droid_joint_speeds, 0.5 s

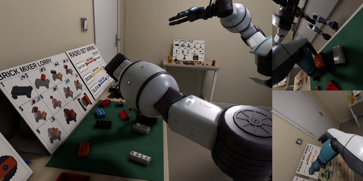R joints 112 120 -35 143 -115 75 -23, 480 -538 451, 97 7 -25, 1 -98 -22, 119, tips 21 -14 152, 30 130 154, 6 130 155. L joints 117 11 -77 75 123 -100 -129, 686 -159 53, -6 -45 -89, 99 -15 0, 37, tips 19 -18 153, 21 -95 154, 9 -55 78. Torso joints 268. Base. Camera 825 539 414, -11 -93 -35, -99 11 4

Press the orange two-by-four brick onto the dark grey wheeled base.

[0.00, 0.00, 0.00, 0.00, 0.00, 0.00, 0.00, 0.00, 0.000, 0.000, 0.000, 0.000, 0.000, 0.000, 0.000, 0.000, 0.000, -0.02, 0.00, 0.00, 0.00, -0.02, 0.01, -0.01, 0.82, 0.000, 0.000, 0.000, 0.000, 0.000, 0.000, 0.000, 0.000, 0.000, 0.000, 0.000, 0.000, 0.000]
